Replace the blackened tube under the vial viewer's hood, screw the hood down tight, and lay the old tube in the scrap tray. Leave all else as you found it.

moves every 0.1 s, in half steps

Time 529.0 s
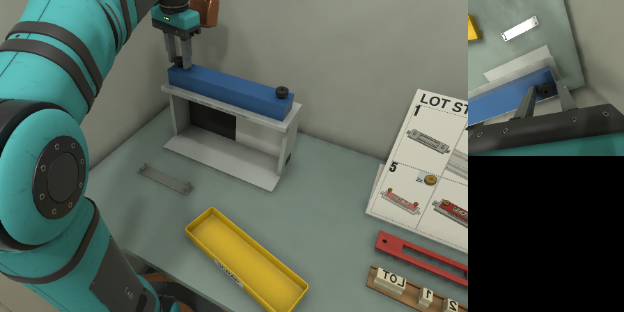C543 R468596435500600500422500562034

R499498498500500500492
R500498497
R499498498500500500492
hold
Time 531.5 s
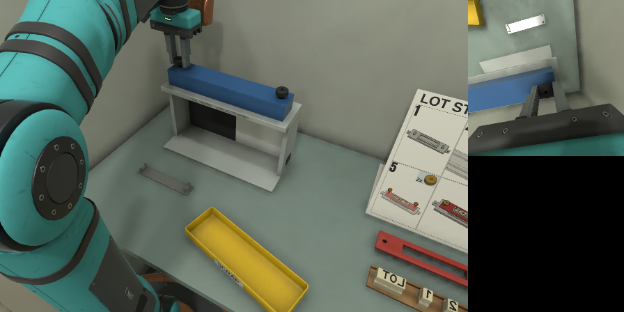C543 R468596435500600500412500548027

R499496498500500500515
hold
hold
hold
R501498497
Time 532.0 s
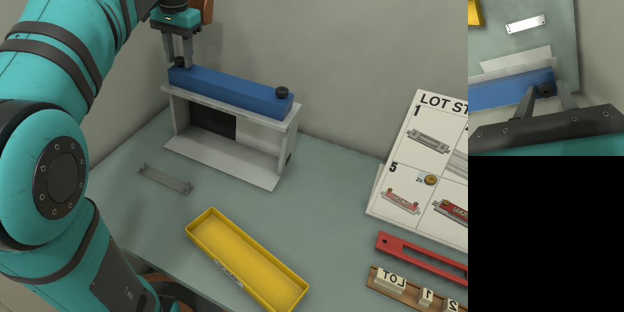C543 R468596435500600500412500548042

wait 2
R499498498500500500493
hold
R499498498500500500493
hold
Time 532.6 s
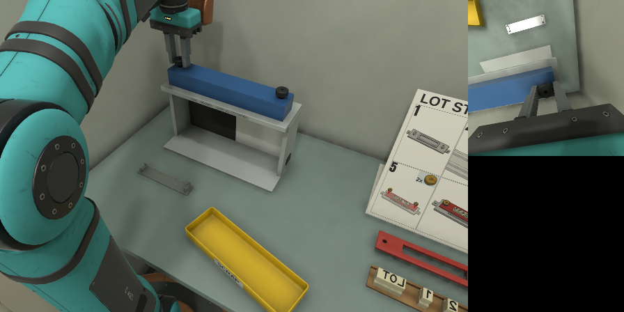C543 R468596435500600500412500548029

R501498497500500500493
hold
hold
hold
R499498498500500500493
R499498498500500500504
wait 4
R499498498500490500500
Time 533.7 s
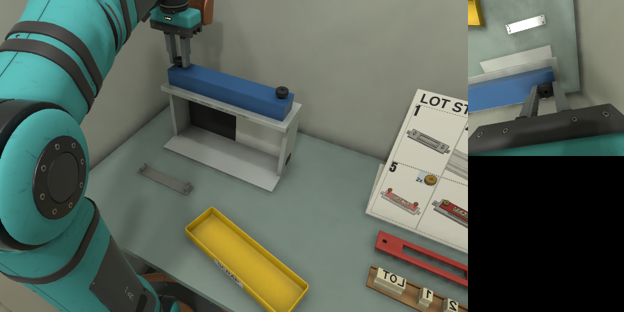C543 R468596435500600500412500548027

R499498498500474500500
R499498498500460500500
R501498497500450500500
R499498498500448500500
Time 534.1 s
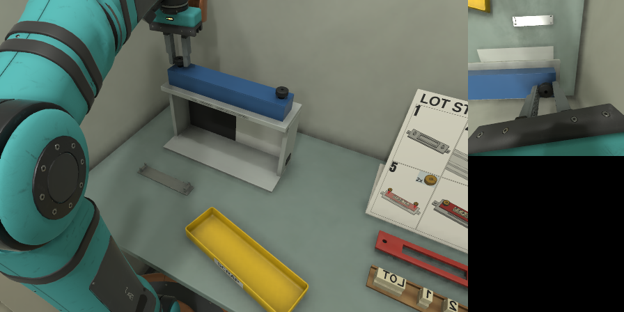C543 R468596435500600500404500527027

R499498498500446500500
R500498498500446500500
R500498498500446500500
R500498498500446500500
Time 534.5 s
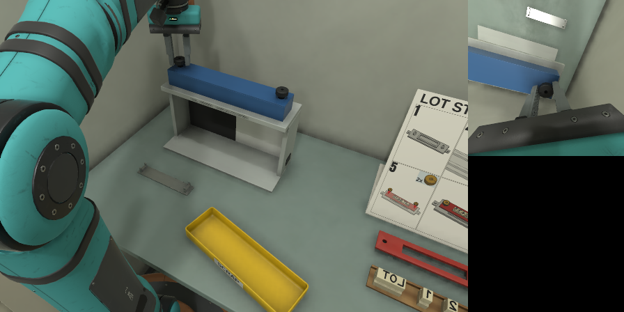C543 R468596435500600500400500496027

R500498498500446500500
R500498498500446500500
R500498498500448500500
R500498498500448500500
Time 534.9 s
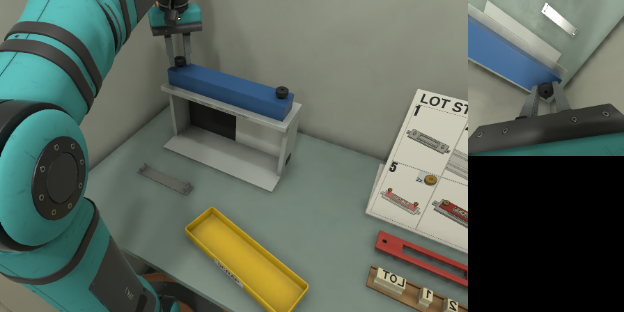C543 R468596435500600500406500466027

R501498498500450500500
R499498497500464500500
R499498497500480500500
hold
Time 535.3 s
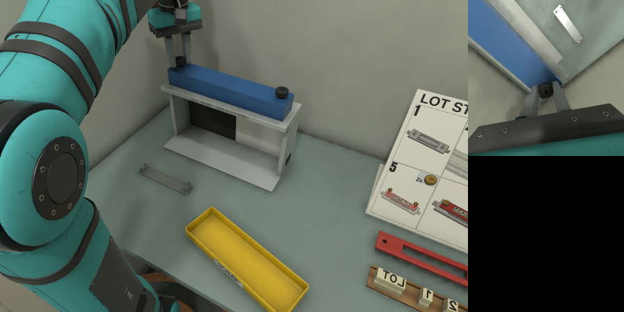C543 R468596435500600500414500448027

hold
hold
R499498497500494500500
R499498497500460500500
R499498497500422500500
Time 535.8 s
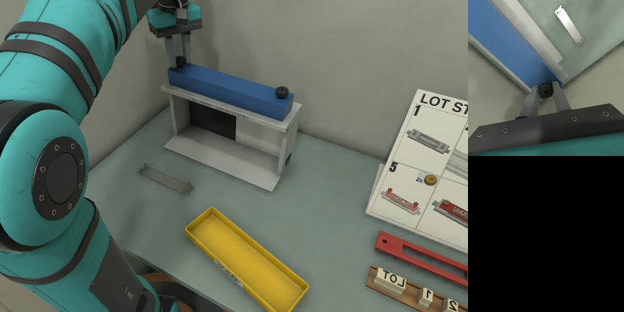C543 R468596435500600500418500443027

R499498497500394500500
R500498497500382500500
R502498499500378500500
R501498497500376500500
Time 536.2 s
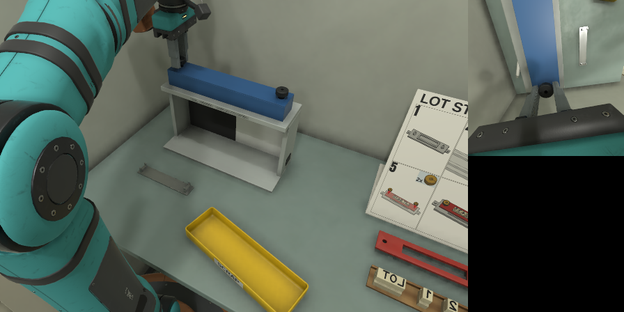C543 R468596435500600500468500405027

R501498497499376498500
R500498500500376498500
R500498500500378498500
R500498500498378500500
